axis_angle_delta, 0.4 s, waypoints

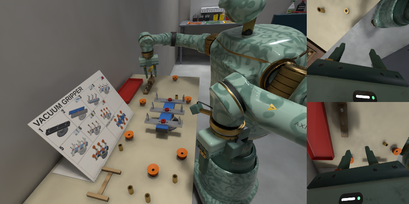R 431 -320 149, -7 -1 -100, -99 14 7, 43. L 361 356 182, 0 -1 -100, -98 -22 0, 74. Base. Camera 545 597 566, -10 -83 -55, -98 17 -7

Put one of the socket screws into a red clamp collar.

right position: 1.1 -11.5 -4.3; rotation: -0.37 -0.13 -0.92 18.6
left position: 0.0 0.0 0.0
base: 0.0 0.0 0.0
